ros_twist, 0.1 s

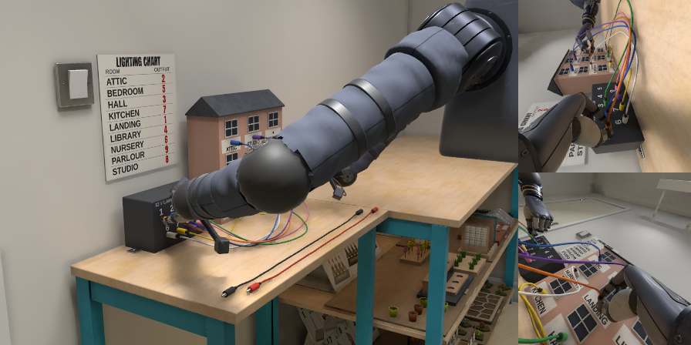R 652 -126 902, 83 47 -30, 3 50 87, 1, tips 15 36 124, 16 57 126, 7 45 66, -10 42 58, -21 41 53. L 637 241 858, 86 -3 -51, -10 97 -22, 0, tips 15 -36 125, 16 -58 126, 7 -44 66, -10 -42 59, -21 -41 53. Base. Camera -183 1057 1199, 57 -79 -21, -81 -58 -1

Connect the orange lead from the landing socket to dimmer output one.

right_twist: {linear: {x: 0.020, y: -0.002, z: 0.000}, angular: {x: 0.00, y: 0.00, z: 0.00}}
right_gripper: {position: 0.000}
right_thumb: {thumb_x: 0.007, thumb_y: 0.010, thumb_z: 0.000}
right_index: {index_x: 0.000, index_y: 0.000, index_z: 0.000}
right_middle: {middle_x: 0.000, middle_y: 0.000, middle_z: 0.000}
right_ring: {ring_x: 0.000, ring_y: 0.000, ring_z: 0.000}
right_little: {little_x: 0.000, little_y: 0.000, little_z: 0.000}
left_twist: {linear: {x: 0.014, y: 0.002, z: 0.001}, angular: {x: 0.00, y: 0.00, z: 0.00}}
left_gripper: {position: 0.000}
left_thumb: {thumb_x: 0.000, thumb_y: 0.000, thumb_z: 0.000}
left_index: {index_x: -0.001, index_y: 0.013, index_z: -0.009}
left_middle: {middle_x: 0.000, middle_y: 0.000, middle_z: 0.000}
left_ring: {ring_x: 0.000, ring_y: 0.000, ring_z: 0.000}
left_little: {little_x: -0.002, little_y: -0.011, little_z: -0.002}
cmd_vel: {linear: {x: 0.000, y: 0.000}, angular: {z: 0.00}}
